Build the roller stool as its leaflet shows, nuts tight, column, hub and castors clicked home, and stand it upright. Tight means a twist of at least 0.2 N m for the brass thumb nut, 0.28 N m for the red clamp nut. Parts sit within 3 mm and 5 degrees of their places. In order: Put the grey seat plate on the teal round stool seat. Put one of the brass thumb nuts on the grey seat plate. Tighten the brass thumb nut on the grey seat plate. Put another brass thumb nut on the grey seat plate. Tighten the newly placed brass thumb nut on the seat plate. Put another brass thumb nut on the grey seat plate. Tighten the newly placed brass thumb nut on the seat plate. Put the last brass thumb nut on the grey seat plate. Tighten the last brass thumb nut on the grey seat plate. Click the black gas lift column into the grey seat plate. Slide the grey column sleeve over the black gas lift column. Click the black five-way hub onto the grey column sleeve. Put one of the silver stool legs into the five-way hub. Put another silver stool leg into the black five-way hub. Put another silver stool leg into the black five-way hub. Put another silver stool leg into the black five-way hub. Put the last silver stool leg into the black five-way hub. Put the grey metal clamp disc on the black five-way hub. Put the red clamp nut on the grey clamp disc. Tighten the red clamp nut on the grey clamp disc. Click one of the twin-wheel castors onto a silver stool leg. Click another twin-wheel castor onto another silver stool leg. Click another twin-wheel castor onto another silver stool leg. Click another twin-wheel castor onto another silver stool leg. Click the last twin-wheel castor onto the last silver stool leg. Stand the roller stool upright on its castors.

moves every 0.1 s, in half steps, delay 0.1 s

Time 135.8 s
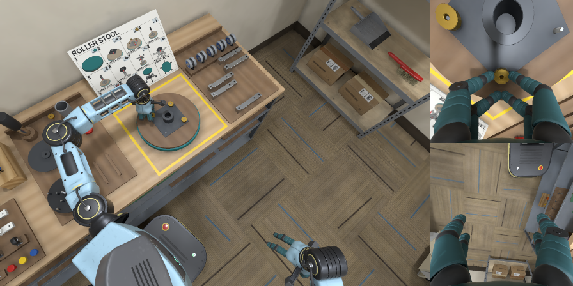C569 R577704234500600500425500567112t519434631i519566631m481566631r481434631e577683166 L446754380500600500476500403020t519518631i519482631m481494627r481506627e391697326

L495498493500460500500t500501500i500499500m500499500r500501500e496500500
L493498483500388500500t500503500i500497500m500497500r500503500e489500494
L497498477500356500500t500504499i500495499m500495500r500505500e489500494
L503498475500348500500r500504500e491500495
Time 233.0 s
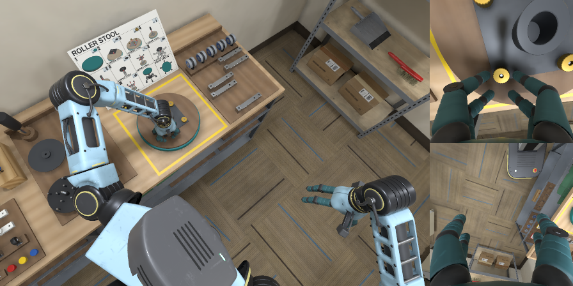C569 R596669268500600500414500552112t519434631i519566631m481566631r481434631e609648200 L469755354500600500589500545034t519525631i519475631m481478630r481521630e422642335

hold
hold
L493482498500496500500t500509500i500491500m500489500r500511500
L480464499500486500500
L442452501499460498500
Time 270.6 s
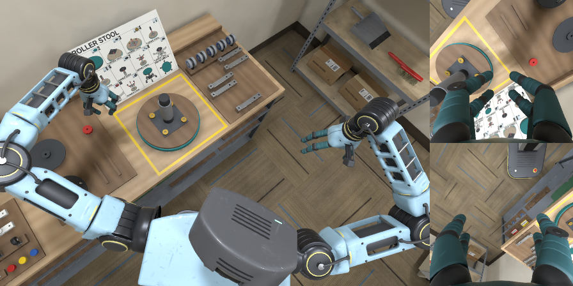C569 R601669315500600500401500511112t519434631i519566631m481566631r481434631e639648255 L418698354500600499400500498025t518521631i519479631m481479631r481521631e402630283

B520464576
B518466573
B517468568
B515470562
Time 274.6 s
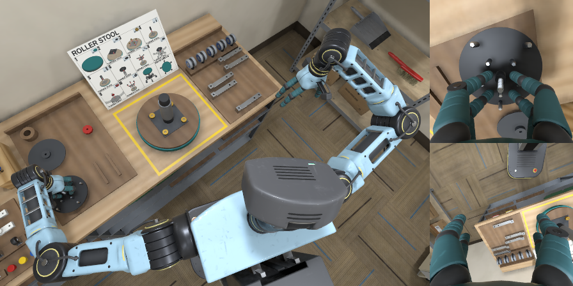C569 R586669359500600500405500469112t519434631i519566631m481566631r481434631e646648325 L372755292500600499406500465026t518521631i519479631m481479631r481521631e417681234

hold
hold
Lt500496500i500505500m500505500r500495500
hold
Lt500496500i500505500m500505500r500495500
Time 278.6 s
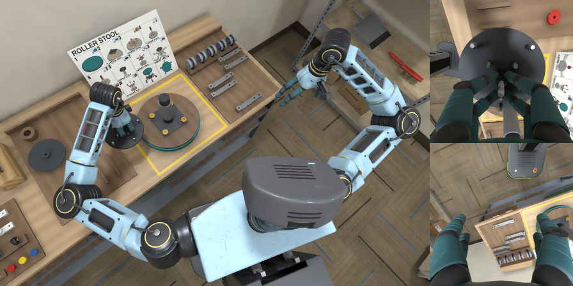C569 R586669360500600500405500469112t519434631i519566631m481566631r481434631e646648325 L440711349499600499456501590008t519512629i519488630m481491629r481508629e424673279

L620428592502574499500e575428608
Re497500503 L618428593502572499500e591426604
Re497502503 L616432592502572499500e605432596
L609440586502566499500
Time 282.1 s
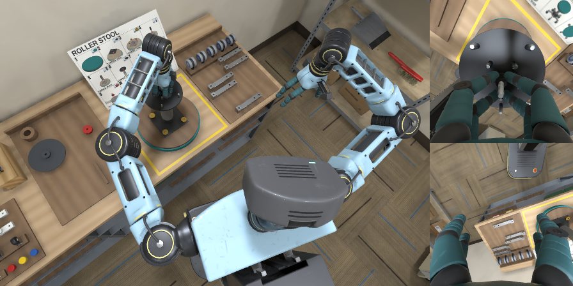C569 R586669360500600500405500469112t519434631i519566631m481566631r481434631e646648325 L471699376500600498525502597007t518512629i519488630m481491629r481508629e449659305

L500512496i501530481m501525484r501475484
L500512496i501530481m501525484r501475484
L500512496i501530481m501525484r501475484
L499512496i501530481m501525484r501475484
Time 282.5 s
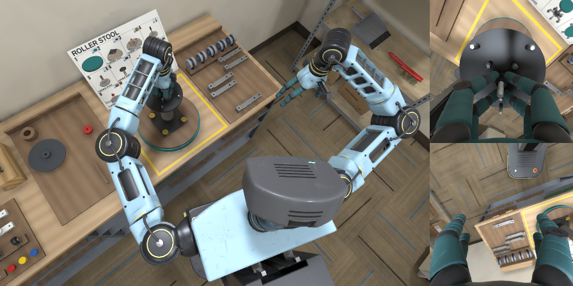C569 R586669360500600500405500469112t519434631i519566631m481566631r481434631e646648325 L471701376500600498525502597007t518512629i519488630m481491629r481508629e449660304

L499512496i501530481m501525484r501475484
L499512496i501530481m501525484r501475484
L499512496i501530481m501525484r501475484
L499512496i501530481m501525484r501475484
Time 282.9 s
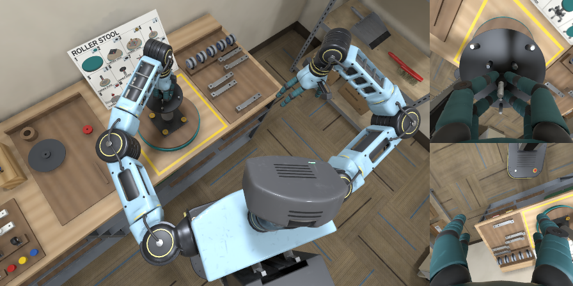C569 R586669360500600500405500469112t519434631i519566631m481566631r481434631e646648325 L471704376500600498525502597007t518512629i519489630m481491629r481508629e449661304

L499512496i501530481m501525484r501475484
L498510494i501530482m501525485r501475485
L498514494
L499520496
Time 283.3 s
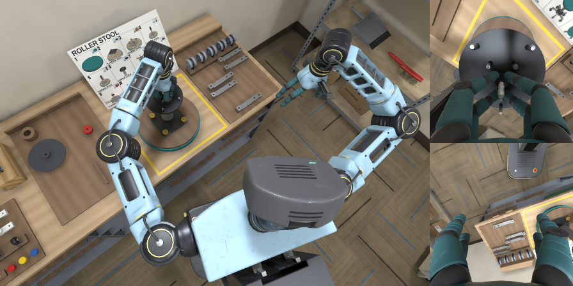C569 R587669359500600500405500469112t519434631i519566631m481566631r481434631e646648325 L471706376500600498525502597006t518512629i519489630m481491629r481508629e449662304

L499524496
L497498499500500500500
L499498496i500529483m500526484r500474484
L499498496
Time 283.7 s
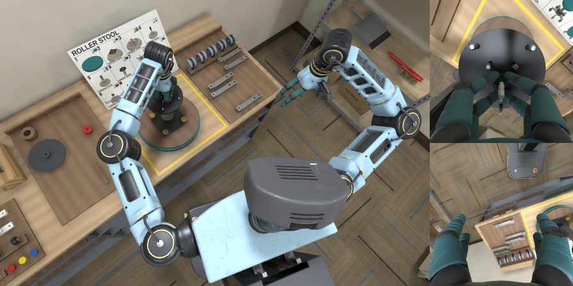C569 R587669359500600500405500469112t519434631i519566631m481566631r481434631e646648325 L471706376500600498525502597006t518512629i519489630m481491629r481508629e449662304

hold
hold
hold
L498498494498500501500
L498492494
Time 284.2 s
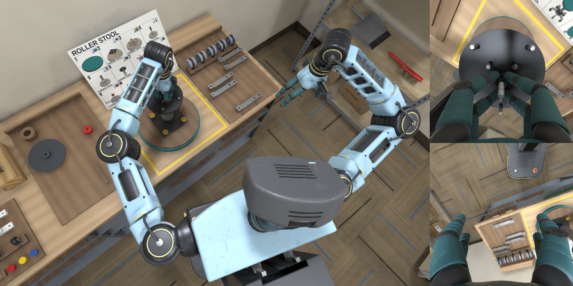C569 R587669360500600500405500469112t519434631i519566631m481566631r481434631e646648325 L471706376500600498525502597006t518512629i519489630m481491629r481508629e449662304

L498486494
L500484494
hold
hold
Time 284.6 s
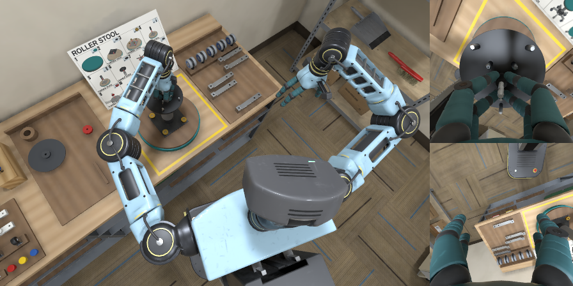C569 R586669360500600500405500469112t519434631i519566631m481566631r481434631e646648325 L471705376499600497525503597006t518512629i519489630m481491629r481508629e449661304

L500486494
hold
hold
L500496494
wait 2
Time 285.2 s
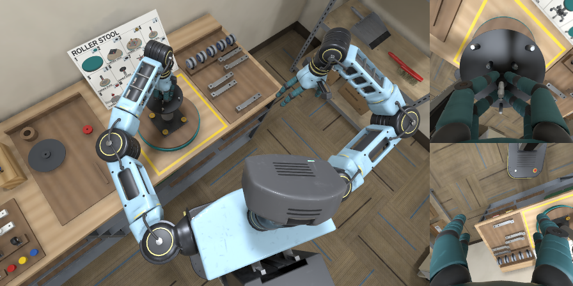C569 R586669360500600500405500469112t519434631i519566631m481566631r481434631e646648325 L471705376499600497525503597006t518512629i519489630m481491629r481508629e449662304

hold
L500496496
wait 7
L500498496t501485493i500524486m500521487r500479487
L500494496t500494498i500510496m500509496r500491496
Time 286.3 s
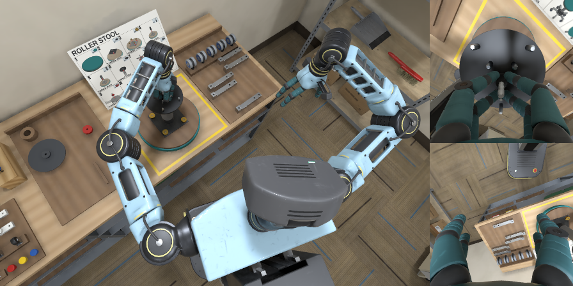C569 R586669360500600500405500469112t519434631i519566631m481566631r481434631e646648325 L471706376499600497525503597006t519512629i519489630m481491629r481509629e449662304

L500488494t500501500i500499500m500499500r500501500
L498488494t499503500i500497500m500497500r500503500
Lt500504500i500496500m500495500r500504500
Lt500507500i500492499m500490500r500509500
Lt500509501i500493500m500491501r500509501
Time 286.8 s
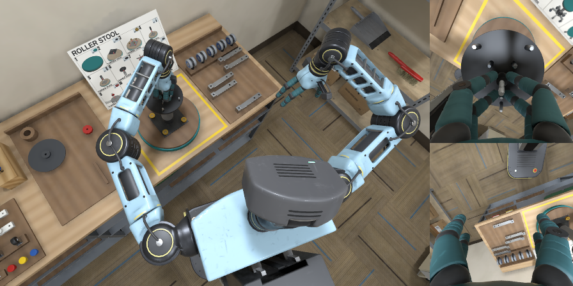C569 R586669360500600500405500469112t519434631i519566631m481566631r481434631e646648325 L471704376499600497525503597013t518515630i519486631m481488630r481512630e449661304

Lt500504501
L499500498m500497501
hold
hold
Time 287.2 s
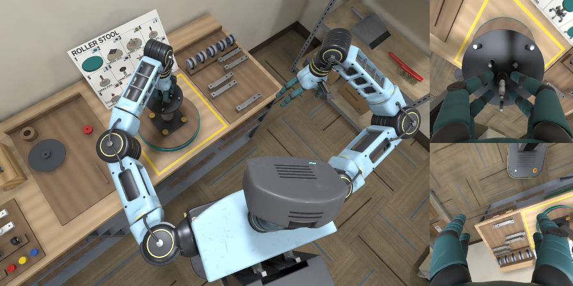C569 R586669360500600500405500469112t519434631i519566631m481566631r481434631e646648325 L471704376499600497525503597026t518522631i519480631m481480631r481520631e449661304

hold
R495512504500490500500t500511500i500490500m500490500r500510500 L499490496
R491530516500478500500t500512500i500488500m500488500r500512500 L499478496
R485562534500458500500t500511500i500489500m500489500r500511500 L499458496
R479590551500438500500t500510499i500490499m500490499r500510499 L498440494
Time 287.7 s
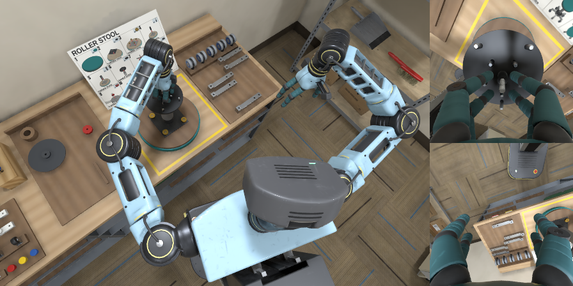C569 R586671361500600500407500464099t519443632i519559632m481559632r481441632e646648326 L471703376499600497525503597026t518521631i519479631m481479631r481521631e449660305

R474612564502422499500t500511500i500489500m500489500r500511500 L494418485
R470624572503414501500t500511500i500489500m500489500r500511500 L488406470502502499500e484448487
R467632573503410501500t500512500i500489500m500489500r500511500 L475410443e450442462
R467632575503408501500t500512500i500489500m500489500r500511500 L464426413502504499500e424436438
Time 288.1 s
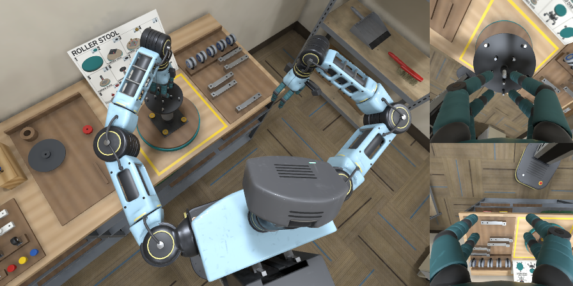C569 R581691373500600499433499426071t519457631i519545631m481545631r481455631e641654331 L470689373499600498525502597026t518521631i519479631m481479631r481521631e446652302

R467634575504406500500t500512500i500489500m500489500r500511500 L452456384499504498500e402448410
R467634575504406500500t500505500i500489500m500489500r500511500 L444484363499504498500e396470395
R467634575504408500500t500504500i500495500m500495500r500505500 L442502353499504496500
R470634576504408500500t500501500i500499500m500499500r500501500 L440510349497506497500
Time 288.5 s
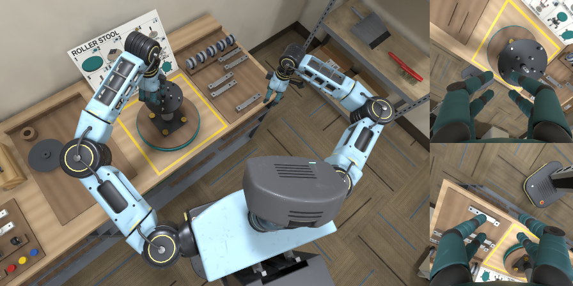C569 R577711384500600498474498403049t519469631i519534631m481534631r481466631e636658336 L464681358499600500527500596026t518521631i519479631m481479631r481521631e433646290

R470636576503408503500t500505499i500495499m500495499r500505499 L442512353497506497500
R470636576503408503500t500501500i500499500m500499500r500501500 L445512360
R471634574505410502500t500504499i500493499m500493499r500507499 L452510379497504499500
R473626569505416502500t500499500i500499500m500499500r500501500 L462508399
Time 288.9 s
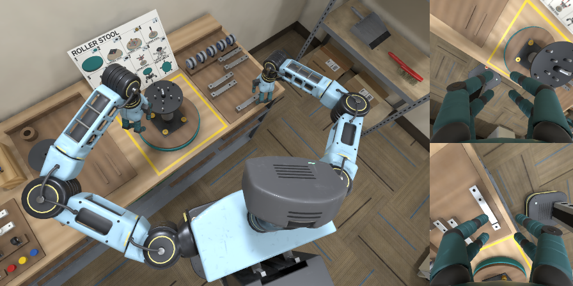C569 R571733397500600498527498404041t519472631i519530631m481530631r481470631e624666343 L454683334500600501530499595026t518521631i519479631m481479631r481521631e419649268

R480602549506440500500 L473506427
R489572528504466500500i500502500m500502500r500498500 L483504451497502499500
R496540512 L492502473
R501518502504494500500 L499500486
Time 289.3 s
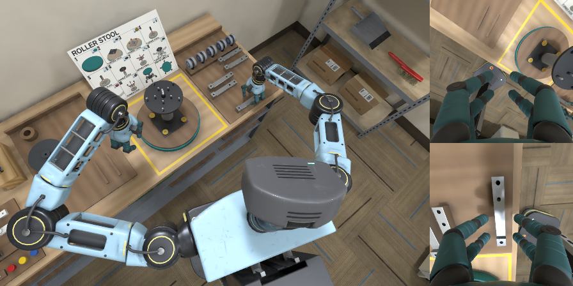C569 R567752407500600498562499421041t519471631i519529631m481529631r481471631e609675347 L449684320501600501532499595026t518521631i519479631m481479631r481521631e415652254

L502500493
hold
hold
hold
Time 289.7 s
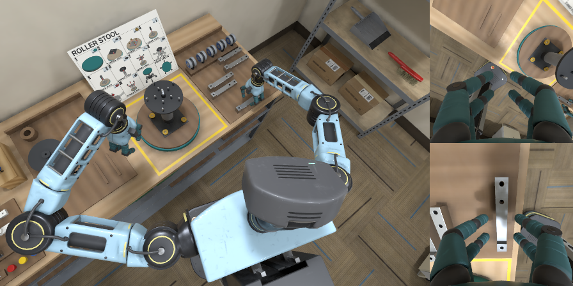C569 R567754407500600500563500422042t519471631i519529631m481529631r481471631e609675347 L448684319501600500532500595026t518521631i519479631m481479631r481521631e415652253

hold
hold
hold
R501496497 L502498499
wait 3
R502516495
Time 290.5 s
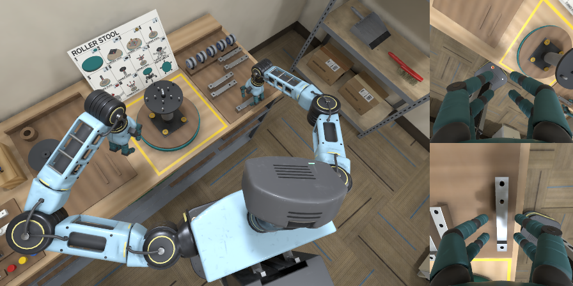C569 R567754407500600500563500422042t519471631i519529631m481529631r481471631e609675347 L448684319501600500532500595026t518521631i519479631m481479631r481521631e415652254

R502532495
R502544495
R500546496 L502500499
R501538497
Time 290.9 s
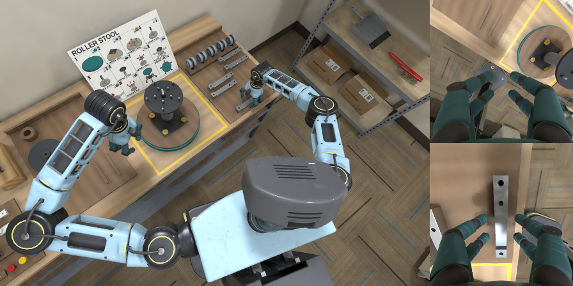C569 R567760407500600500563500422042t519471631i519529631m481529631r481471631e608678347 L449684319501600500532500595026t518521631i519479631m481479631r481521631e415652254

R501528497
R501514497
R501506497
hold
